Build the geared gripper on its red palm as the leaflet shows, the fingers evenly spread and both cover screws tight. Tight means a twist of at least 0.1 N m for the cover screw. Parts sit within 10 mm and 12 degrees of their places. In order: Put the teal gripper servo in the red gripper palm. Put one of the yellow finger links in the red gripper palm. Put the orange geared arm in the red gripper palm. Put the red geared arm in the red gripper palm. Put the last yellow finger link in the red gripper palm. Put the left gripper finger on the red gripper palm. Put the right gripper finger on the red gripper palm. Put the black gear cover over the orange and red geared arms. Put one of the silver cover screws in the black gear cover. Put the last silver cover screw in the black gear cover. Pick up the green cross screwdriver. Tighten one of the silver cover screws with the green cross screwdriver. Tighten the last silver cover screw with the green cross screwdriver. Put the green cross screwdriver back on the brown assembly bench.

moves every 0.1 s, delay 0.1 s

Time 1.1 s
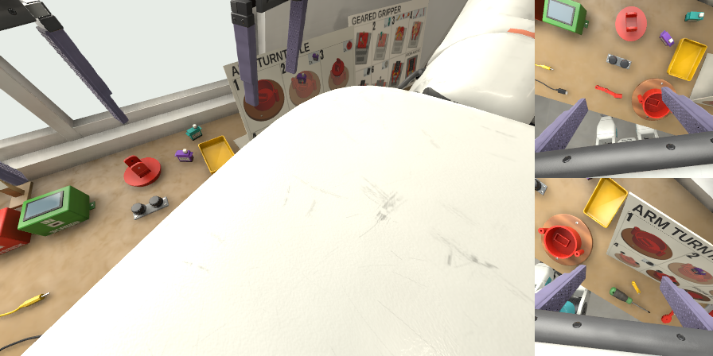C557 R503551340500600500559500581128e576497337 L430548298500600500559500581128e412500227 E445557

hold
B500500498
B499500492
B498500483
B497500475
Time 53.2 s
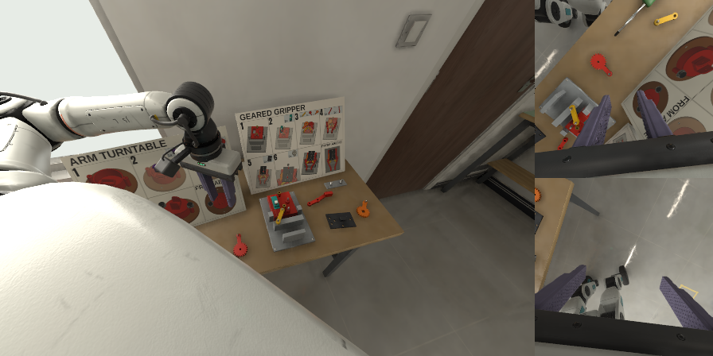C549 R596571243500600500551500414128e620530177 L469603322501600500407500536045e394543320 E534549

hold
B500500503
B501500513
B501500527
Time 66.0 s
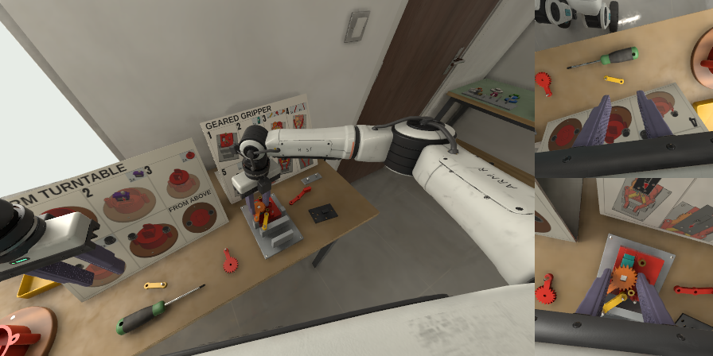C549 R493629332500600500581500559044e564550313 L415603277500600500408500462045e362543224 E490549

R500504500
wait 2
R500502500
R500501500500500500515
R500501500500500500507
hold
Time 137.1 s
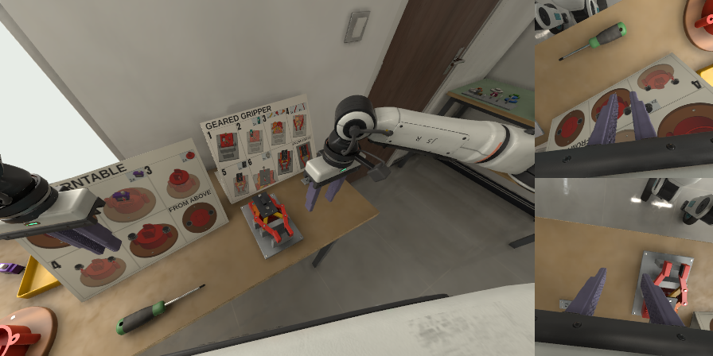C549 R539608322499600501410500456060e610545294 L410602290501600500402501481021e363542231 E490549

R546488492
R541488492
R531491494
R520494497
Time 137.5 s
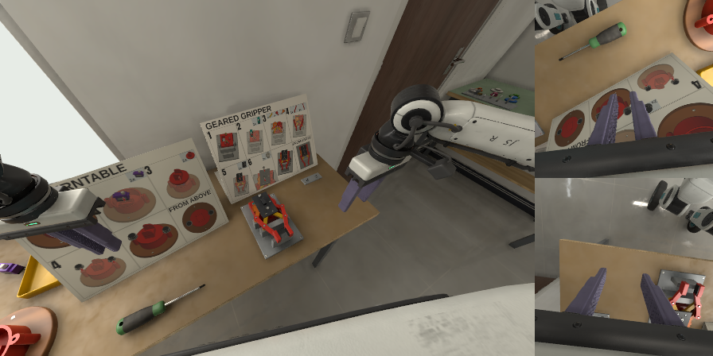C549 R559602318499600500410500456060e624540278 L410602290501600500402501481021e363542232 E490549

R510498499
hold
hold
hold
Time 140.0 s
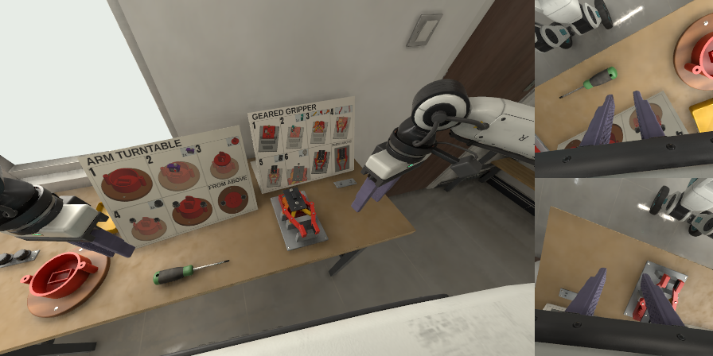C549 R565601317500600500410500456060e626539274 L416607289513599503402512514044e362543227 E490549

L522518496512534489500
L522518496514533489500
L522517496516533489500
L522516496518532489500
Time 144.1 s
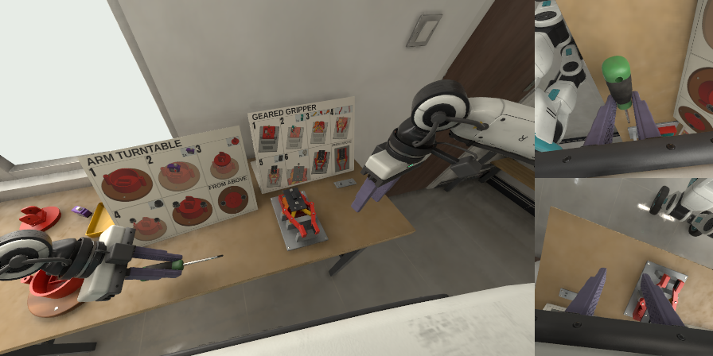C549 R565601317500600500410500456060e626539274 L441623287555582514478498597027e362546219 E490549

L521464509518521506500
L530476512522527508500
L535483513523529509500
R499499500500501500500 L535486513524529510500
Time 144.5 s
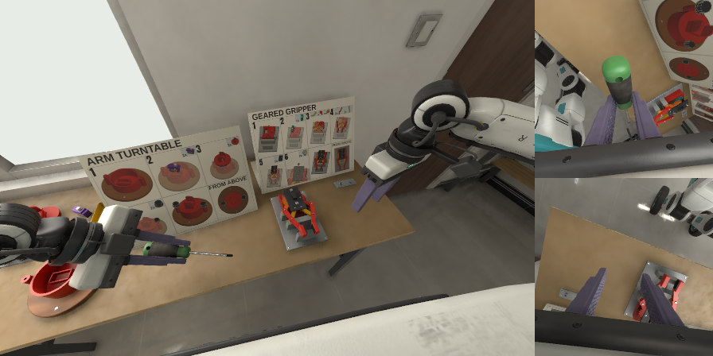C549 R565601317500600500410500456060e626539274 L452609291552583519514469594027e363546223 E490549

R492492500499505501500 L535486513524529510500e510511540
R482483499498511502500 L535485513523528511500
R472474500496519502500 L534485513522528512500
R464467500495524502500 L534485513522529512500
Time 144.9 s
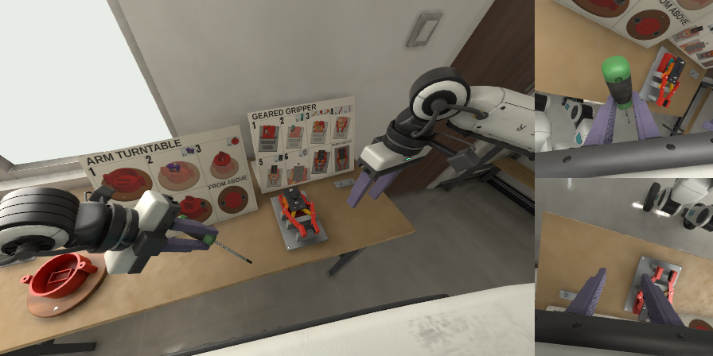C549 R559595317498600498405498467060e624539277 L467602296549583527558446562027e367551241 E490549

R459462499495526502500 L534486514522529513500
R457461498494527503500 L534486514521528514500
R457461499493528502500e469482529 L534485513521528515500
R458461499492528501500e469473525 L535485512521529515500
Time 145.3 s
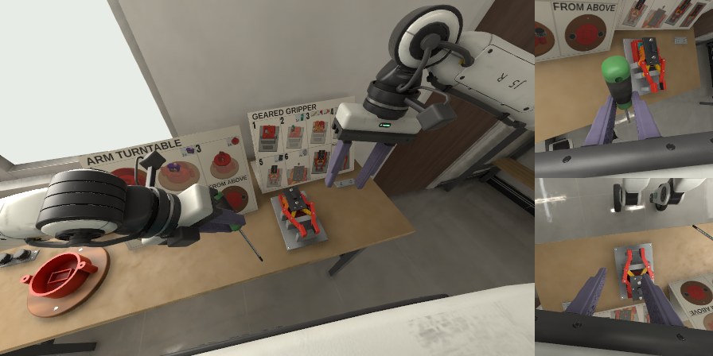C549 R541578317492599491401493508060e613535292 L483596302545583534586449510027e378553262 E490549

R457460499492527501500e470470520 L534485512520529515500
R457461499492527501500 L534485512519528516500
R458465498492527500500 L532486512519526516500
R461473497493524500500 L530487511517524515500
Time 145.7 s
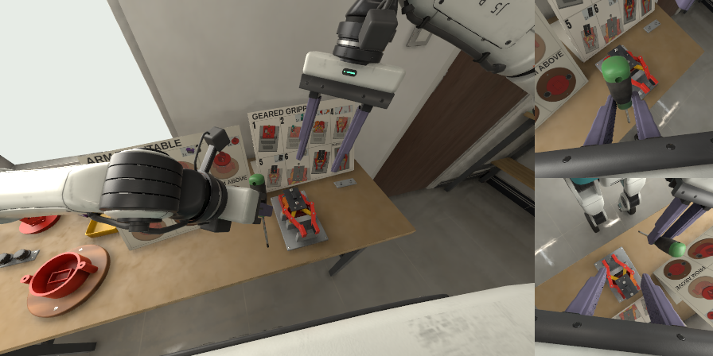C549 R522561317486598484413496549060e599523302 L498589307541582540588476458027e394546280 E490549

R473493496495516500500 L523490509513519511500
R486510496498507501500 L515493506508513508500
R495510498499502501500 L508496503504506504500
hold
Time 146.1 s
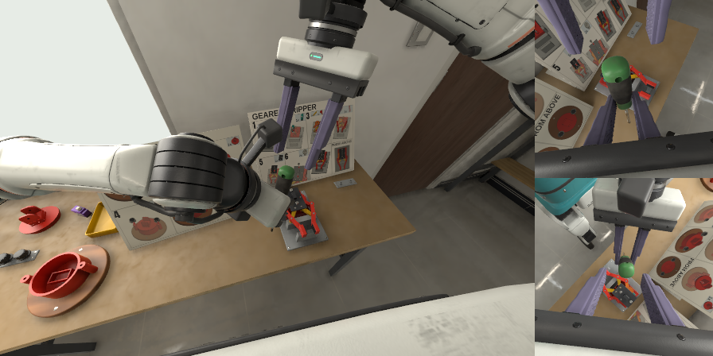C549 R512559315483597481424500566060e590519306 L507585311539581544576499435027e406538288 E490549

hold
hold
R498512498500500500490
R496525496499499500500 L500500500500501500500
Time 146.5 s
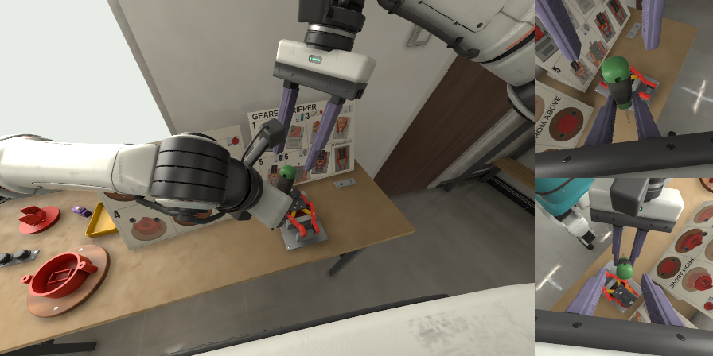C549 R511559315483597480425500566060e590520306 L507585311539581545576499435027e407538288 E490549

R495533495
R494535494
R495528495
R497519496
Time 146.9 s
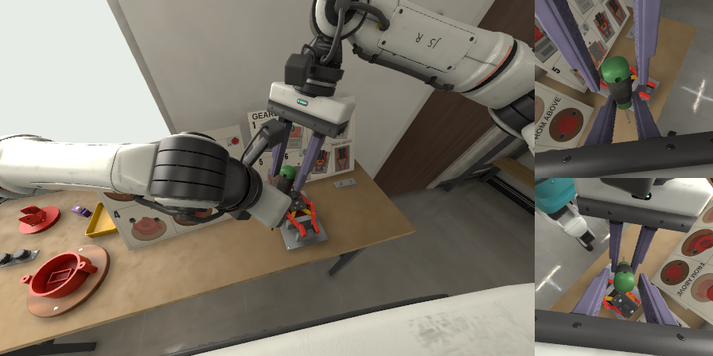C549 R509574313483596479424501565050e591526307 L507585311539581544575499434027e407538288 E490549

R499509498
hold
hold
R499500500500500501460
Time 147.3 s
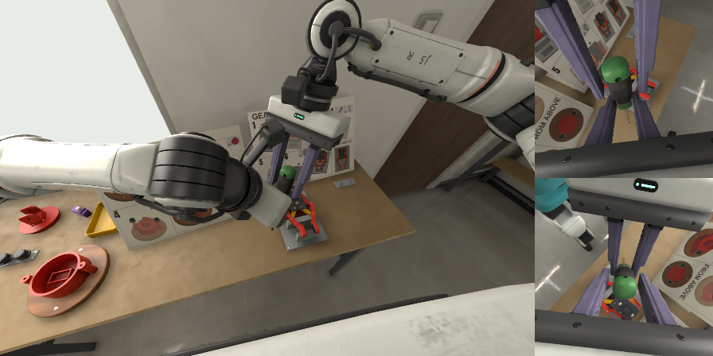C549 R509577312483596479424500565050e591529307 L507585311539581544575499434027e407538288 E490549

R499500500500500500460
R500500500500500500460
hold
R500500500500500500467
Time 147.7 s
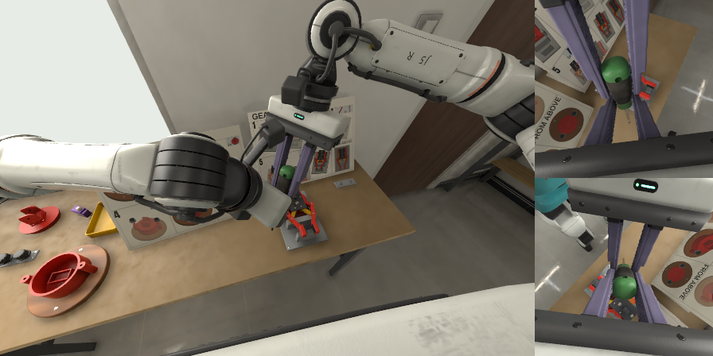C549 R508577312483596479424500565033e591529307 L507585311539581544575500434027e407538288 E490549

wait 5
L500499499500500500525
hold
hold
L500500500
hold
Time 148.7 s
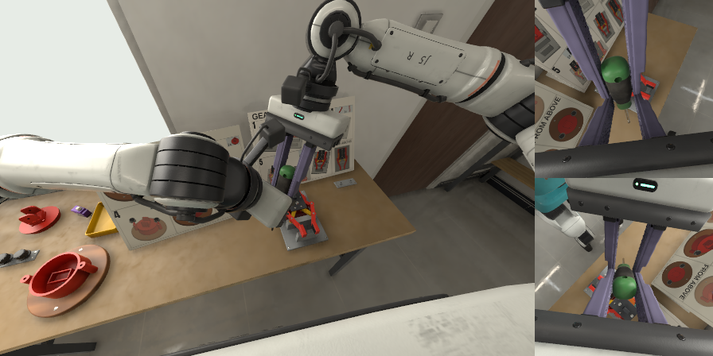C549 R508577312483596479424500565033e591529307 L507585310539581544575499434046e407538288 E490549

hold
L498496498
L495490494
L491482490
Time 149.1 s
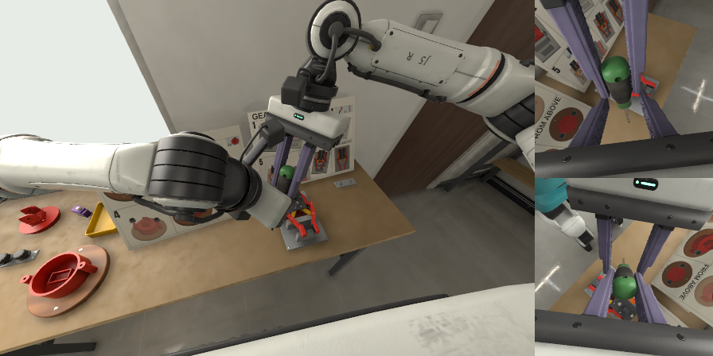C549 R508578312483596479424500565033e591529307 L507585310539581544575499434052e406537288 E490549

L488474485
L486470483
L486470483
L488474486
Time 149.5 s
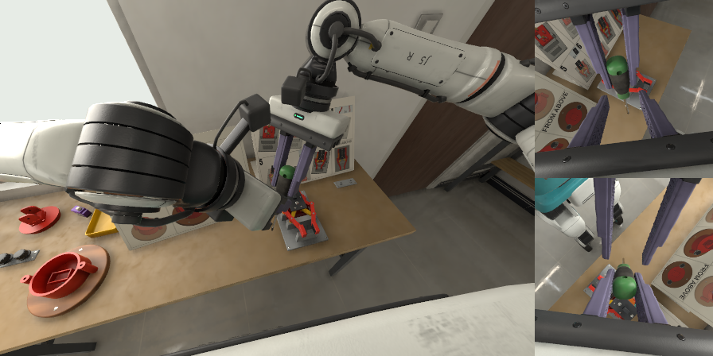C549 R508577312483596479424500565033e591529307 L502574304539581544575500434052e402531286 E490549

L491482490
L495490494
L498496498
hold
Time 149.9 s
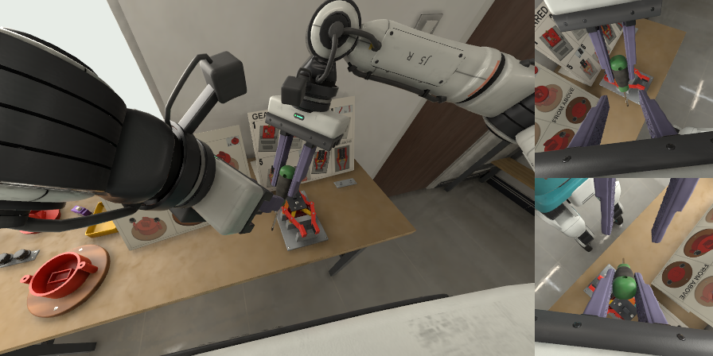C549 R508577312483596479424500565033e591529307 L498565300539581544575499434052e399526283 E490549

L500500500
hold
R501500501501494501500
R502500503503485503500
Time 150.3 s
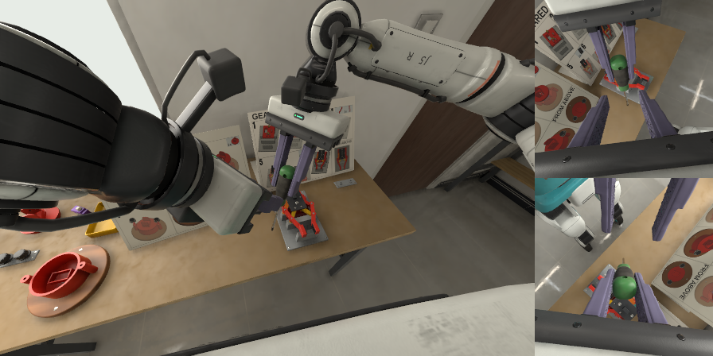C549 R508577312483596479423500564033e591529307 L498565299539581544575499434052e399525283 E490549

R504501505506473505500
R506502508509462506500
R507503510510454506500
R507503510510451507500
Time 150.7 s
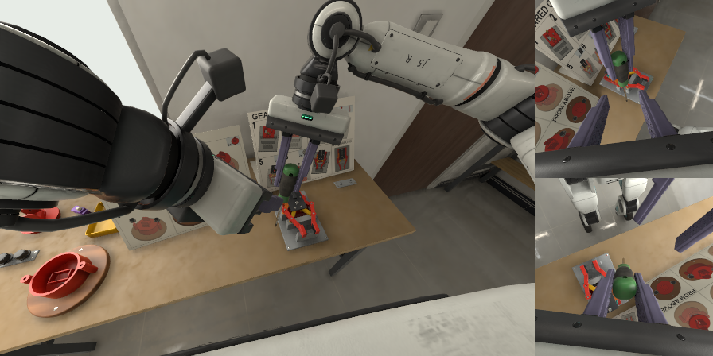C549 R511578315485597482403489521033e591531307 L498565299539581544575499434052e399525283 E490549

R507503511510450507500
R508503511510449506500e500502500
R507503510509448505500
R507503510509448504500
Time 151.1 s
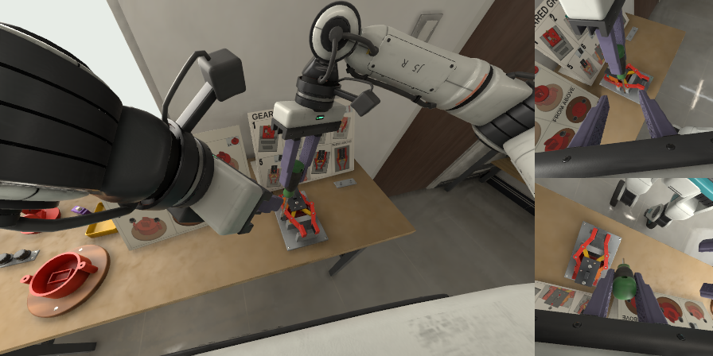C549 R514580319488598486419483445033e591533307 L498565299539581544575499434052e399525283 E490549

R507503510508448504500
R507503510507448504500e502498499
R507503511507448503500e504491498
R507502511507448503500
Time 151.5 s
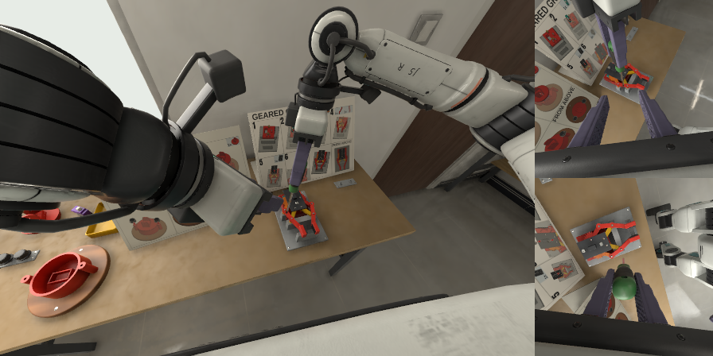C549 R517581323492599489475488404033e591534307 L498565299539581544575499434052e399526283 E490549

R507502510506448502500
R508503510506448501500
R508503510505448500500
R507502510505448500500e501491499
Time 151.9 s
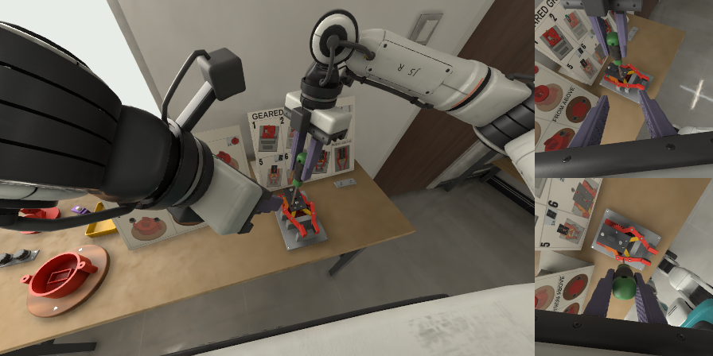C549 R521582329496600495561498420033e592534307 L498565299539581544575499434052e399525283 E490549

R506503510504449500500e503489498
R507503510504451499500e502496499
R506505508503460499500
R504508505502473499500
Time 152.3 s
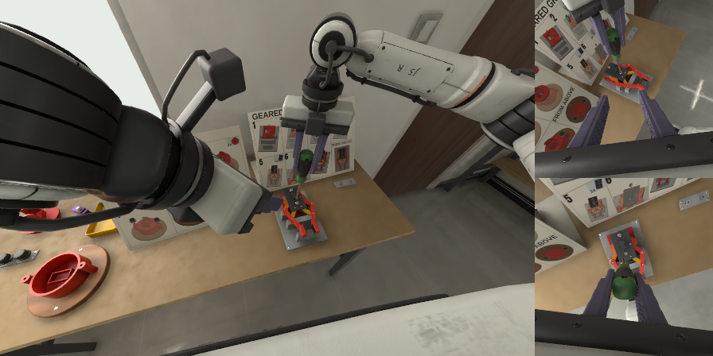C549 R524584333499600499599500484033e592532307 L498565299539581544575499434052e399526283 E490549

R502509503501485499500
hold
hold
hold
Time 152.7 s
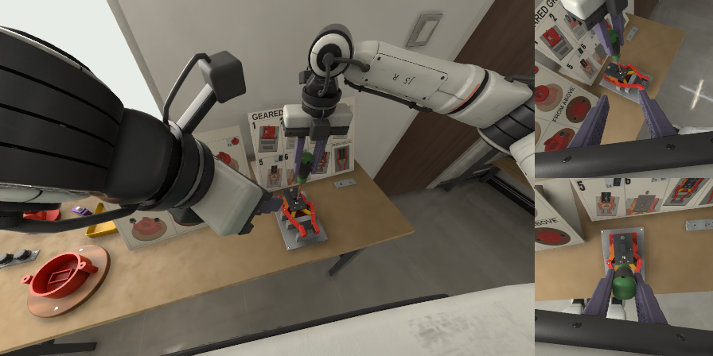C549 R524587334500600500600500503033e593533306 L498565299539581544575499434052e399526283 E490549

hold
R501500500
R502500500500499501500
R502501500
R501502500
R500504500
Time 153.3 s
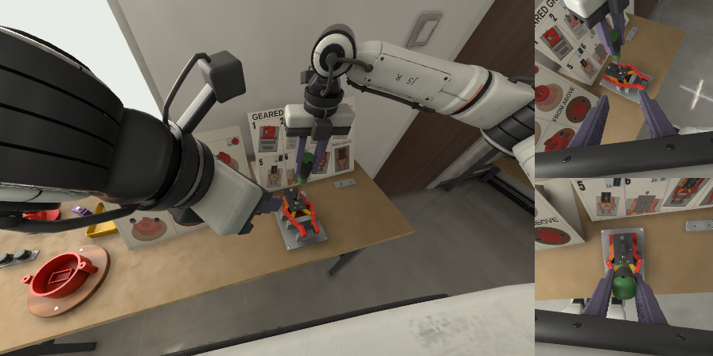C549 R525587334500600500600500504033e594533306 L498565299539581544575499434052e399526283 E490549

R499505500
R500505500
R500504499
hold
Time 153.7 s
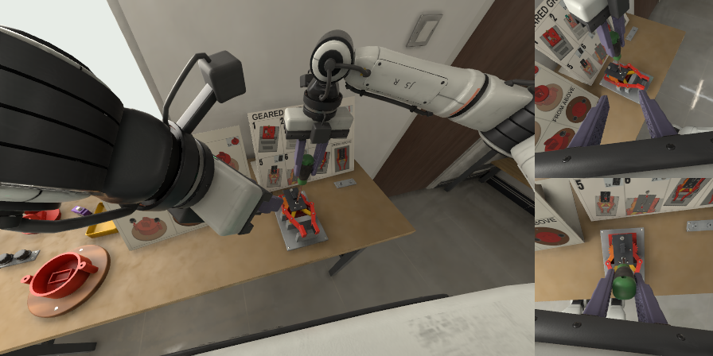C549 R525589334500600500600500504033e594534306 L498565299539581544575499434052e399526283 E490549

R500503500499500500500
hold
hold
R499503499500521500500
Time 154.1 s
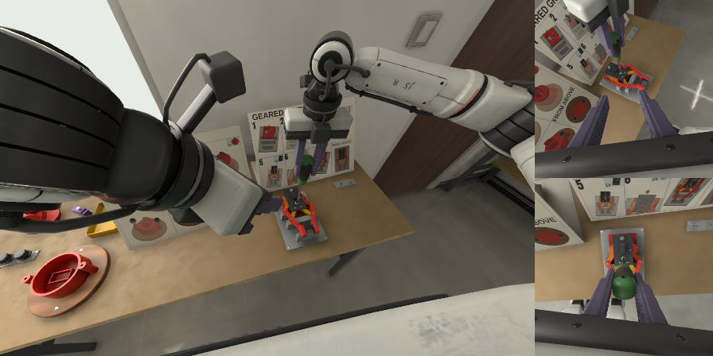C549 R525589334500600500600500504033e594534306 L498566299539581544575499434052e399526283 E490549

R499503499499543500500
R499503499499553500500
R499503499499556500500
R499503500499557501500
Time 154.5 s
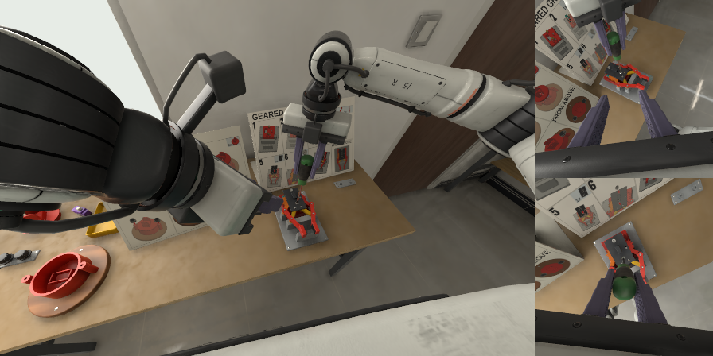C549 R525589334500600500588500453033e593534306 L498566299539581544575499434052e399526283 E490549

R499503500500558501500e502498499
R498503500500558501500
R498503501500557501500
R499503502500557501500
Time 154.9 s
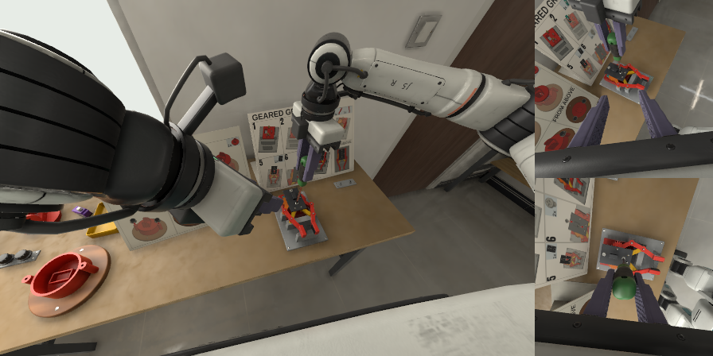C549 R524590334501600500520500402033e593534307 L498566299539581544575500434052e399526284 E490549

R499503502500558501500
R499503502500558501500
R499503502501557500500e502498499
R500503502501557500500
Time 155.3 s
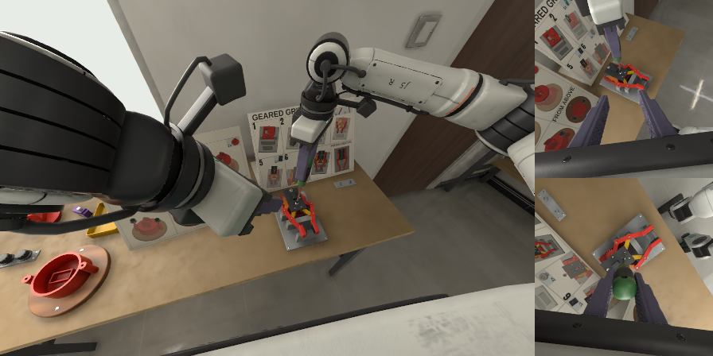C549 R524590335500600499437500422033e593534307 L498566299539581544575499434052e399526284 E490549

R501503502501558500500
R501503502501558500500
R501503501501558500500
R501503501501558500500e504498498
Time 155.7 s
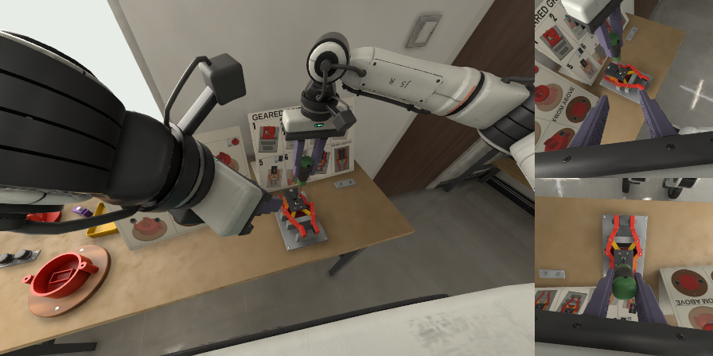C549 R524590335500600499400500498033e593533307 L498566299539581544575499434052e399526284 E490549

R502503501501558500500
R501503501500557500500
R501503501500556499500
R501503500500552499500
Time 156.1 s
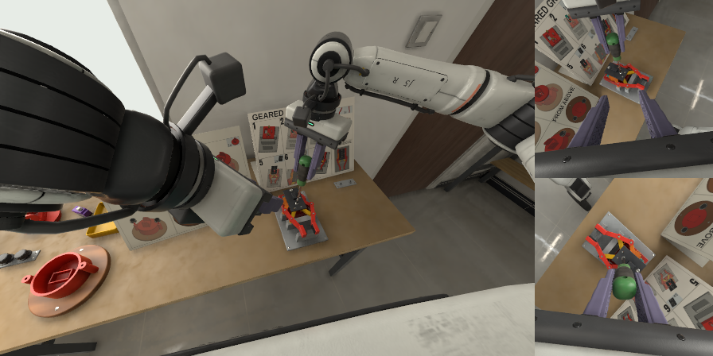C549 R525589335499600499435500576033e594532306 L498566299539581544575499434052e399526284 E490549

R501503500500545499500
R501503500500527500500
hold
R501503500
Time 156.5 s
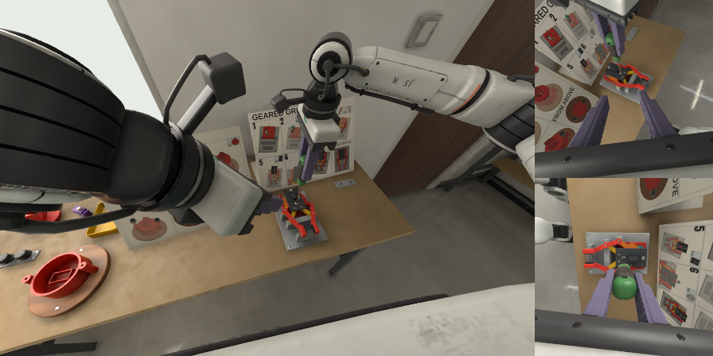C549 R525590335499600499492501600033e594532306 L498566299539581544575499434052e399526283 E490549

hold
hold
R500500500500499499500
R499497499500493499500
R500496499501476500500e499495500
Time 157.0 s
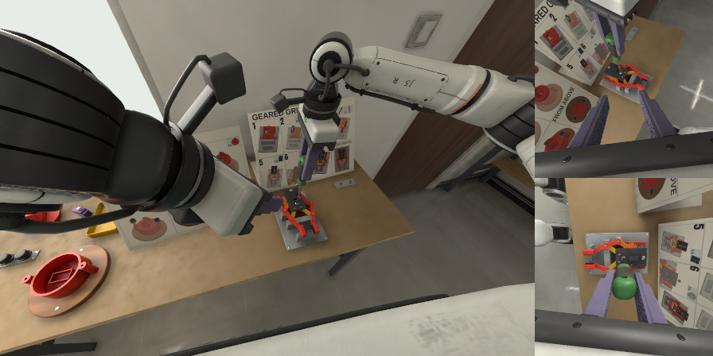C549 R525589335500600499491501600033e594532306 L498566299539581544575499434052e399526283 E490549

R500496500501458500500e499495500
R500498500500448500500
R499499500500444500500
R499500500500442500500
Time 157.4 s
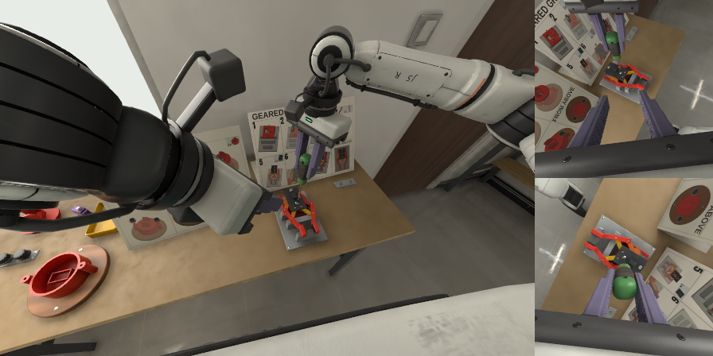C549 R525588334500600500432500573033e593531306 L498565299539581544575499434052e399525283 E490549

R499500500500442500500
R500500500500443501500
R500500500500442501500
R500500499501442500500 L500500500
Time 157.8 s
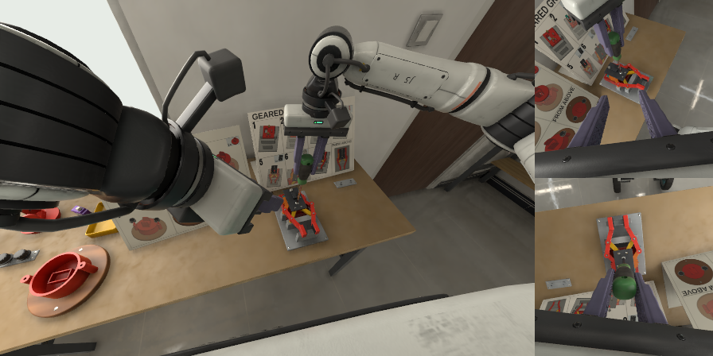C549 R525588334500600499400500493033e593532306 L498565299539581544575499434052e399525283 E490549

R499500499501442500500e500500500
R500500499500442500500
R500500500500443500500
R500500500500443500500
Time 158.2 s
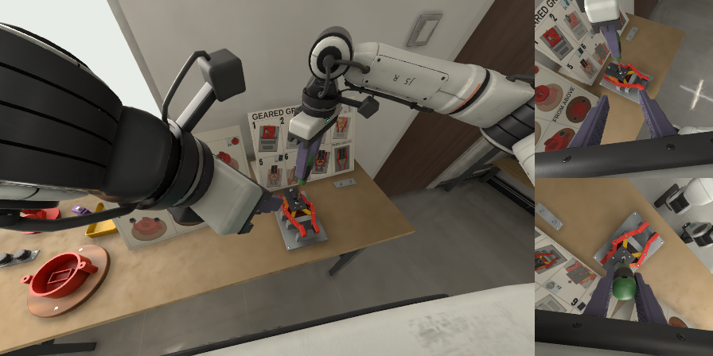C549 R524588334500600500443500418033e593533306 L498565299539581544575499434052e399525283 E490549

R500499499500442500500
R500499499500442500500
R501500500500442500500e502498499
R501500500500443500500
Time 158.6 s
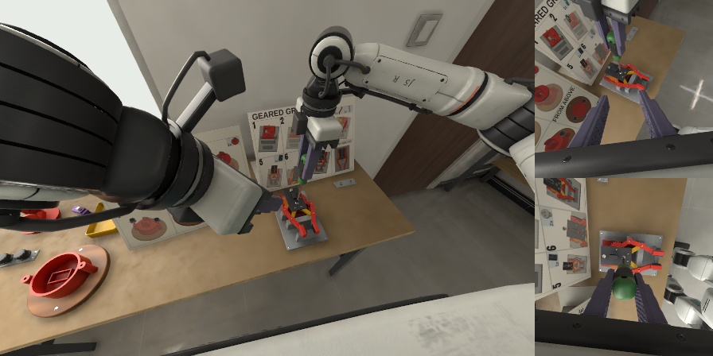C549 R524588334500600500528500404033e593534306 L498565299539581544575499434052e399525283 E490549

R501500500500443500500
R500500500500442500500
R500500501500443500500
R500501501500448500500
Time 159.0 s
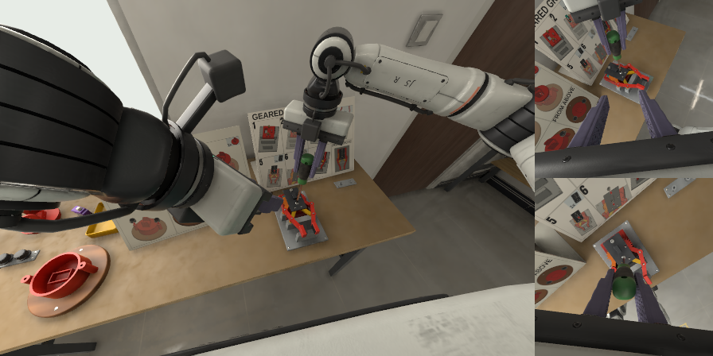C549 R525588334500600500592500461033e593534306 L498565299539581544575499434052e399526283 E490549

R501502500500456500500
R501503500500476500500
R500505500500499500500
R499504499500525500500
